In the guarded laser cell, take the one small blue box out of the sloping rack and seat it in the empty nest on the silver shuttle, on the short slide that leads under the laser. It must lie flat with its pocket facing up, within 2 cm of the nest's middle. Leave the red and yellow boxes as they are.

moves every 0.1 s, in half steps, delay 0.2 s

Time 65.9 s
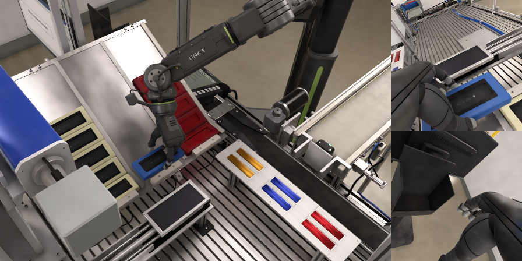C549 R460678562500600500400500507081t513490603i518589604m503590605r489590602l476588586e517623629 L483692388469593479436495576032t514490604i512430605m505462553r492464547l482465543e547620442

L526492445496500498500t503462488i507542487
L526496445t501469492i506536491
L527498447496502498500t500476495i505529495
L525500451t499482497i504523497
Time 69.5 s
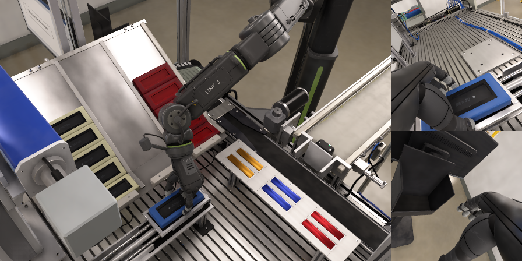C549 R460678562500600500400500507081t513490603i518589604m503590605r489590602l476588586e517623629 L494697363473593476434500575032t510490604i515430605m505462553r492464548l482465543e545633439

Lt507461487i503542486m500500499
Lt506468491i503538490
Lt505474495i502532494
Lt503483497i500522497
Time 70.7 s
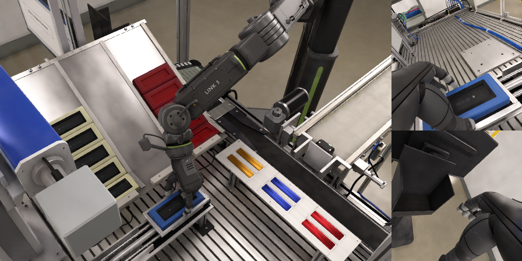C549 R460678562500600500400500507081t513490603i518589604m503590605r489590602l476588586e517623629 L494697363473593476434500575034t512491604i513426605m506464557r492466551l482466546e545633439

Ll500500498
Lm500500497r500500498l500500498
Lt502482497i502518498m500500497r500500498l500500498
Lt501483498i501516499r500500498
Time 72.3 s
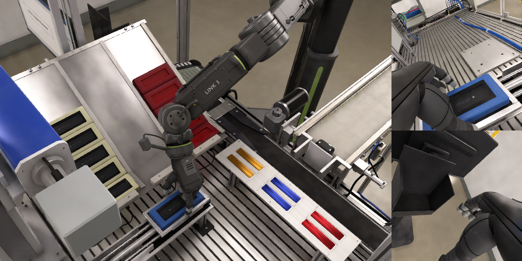C549 R460678562500600500400500507081t513490603i518589604m503590605r489590602l476588586e517623629 L494697363473593476434500575045t513500604i513421605m506464561r492466553l482467549e545633439

L505486506t500509499l500500501
L505480506t500506499
L507472507
L507466509r500500501
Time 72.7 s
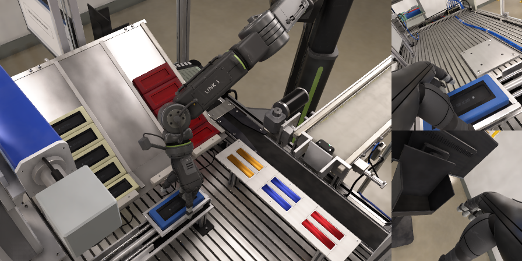C549 R460678562500600500400500507081t513490603i518589604m503590605r489590602l476588586e517623629 L494696363473593476434500575060t513510603i513412604m506464562r492466555l482467550e545632439

L509462513
L510458517
L513454525e524464499
L515452531e528460499
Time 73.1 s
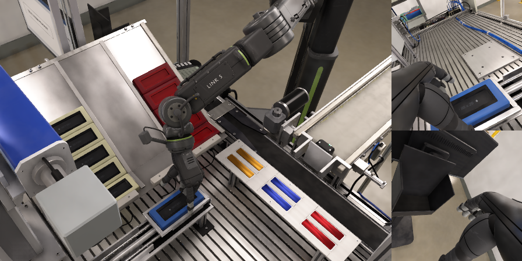C549 R460678562500600500400500507081t513490603i518589604m503590605r489590602l476588586e517623629 L494690364473593476434500575061t513511603i513411604m506464562r492466556l482467550e549629438

L516452537e532458501
L517452542e534458500
L517454550e535454504
L518456558e530442515
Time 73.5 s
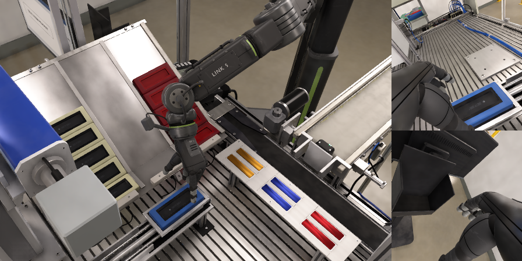C549 R460678562500600500400500507081t513490603i518589604m503590605r489590602l476588586e517623629 L496684369473593476434500575061t513511603i513411604m506464562r492466556l482467550e554621438

L521458564e524436522
L521460570e525436524
L522464574e521436528
L522470576e512436535
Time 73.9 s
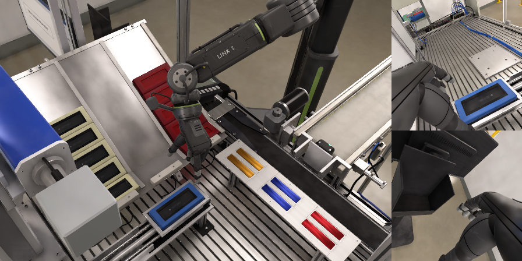C549 R460678562500600500400500507081t513490603i518589604m503590605r489590602l476588586e517623629 L498677378473593476434500576061t513511603i513411604m506464562r492466556l482467550e560611441

L520474576e510442537
L518478573e509452531
L517482567e511462525
L514486561
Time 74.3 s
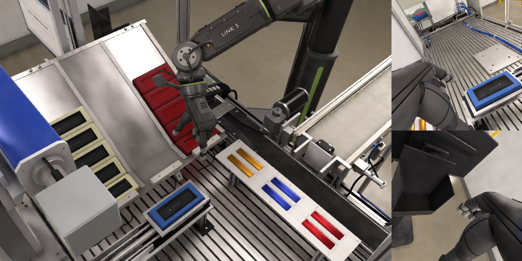C549 R460678562500600500400500507081t513490603i518589604m503590605r489590602l476588586e517623629 L501672390473593476434501575061t513511603i513411604m506464562r492466556l482467550e563601446

L513488549
L510492537
L507494525
hold
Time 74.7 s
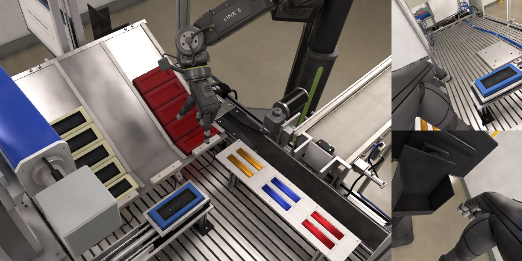C549 R460678562500600500400500507081t513490603i518589604m503590605r489590602l476588586e517623629 L503670400473593476434500575061t513511603i513411604m506464562r492466556l482467550e565596449

hold
hold
hold
hold
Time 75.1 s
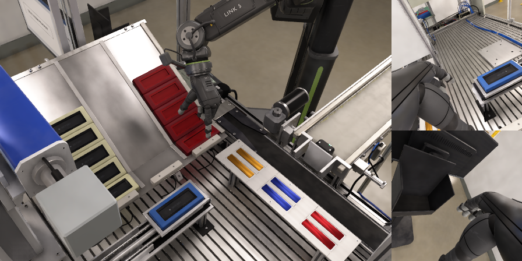C549 R460678562500600500400500507081t513490603i518589604m503590605r489590602l476588586e517623629 L504670401473593476434500575061t513511603i513411604m506464562r492466556l482467550e565596449

hold
hold
hold
hold
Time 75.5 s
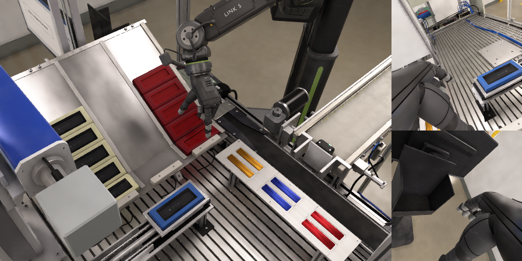C549 R460678562500600500400500507081t513490603i518589604m503590605r489590602l476588586e517623629 L504670401473593476434500575061t513511603i513411604m506464562r492466556l482467550e565596449

hold
hold
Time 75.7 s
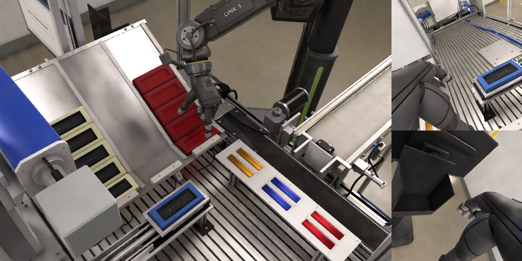C549 R460678562500600500400500507081t513490603i518589604m503590605r489590602l476588586e517623629 L504670401473593476434500575061t513511603i513411604m506464562r492466556l482467550e565596449

hold
hold
hold
hold
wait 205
done
